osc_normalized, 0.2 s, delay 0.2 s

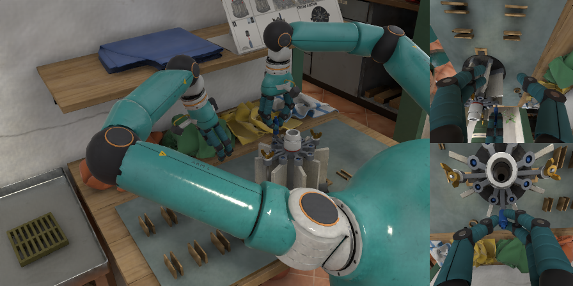R 480 -21 221, 0 0 -100, 0 100 0, 4, tips 0 -11 145, 12 12 146, -12 8 147. L 490 161 207, 0 -30 -95, 100 -1 1, 53, tips 0 36 145, 12 -35 147, -12 -35 147. Base. Camera -257 574 753, 74 -41 -53, -51 -86 -6

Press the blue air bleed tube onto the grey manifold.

[0.001, -0.002, -0.018, 0.000, 0.000, 0.000, 1.00, 0.000, 0.000, 0.000, 0.000, 0.000, 0.000, 0.000, -0.006, -0.001, 0.000, 0.000, 0.000, 0.000, 0.000, 0.000, 0.15, 0.000, 0.000, 0.000, 0.000, 0.000, 0.000, 0.000, 0.000, 0.000, 0.000, 0.000, 0.000]
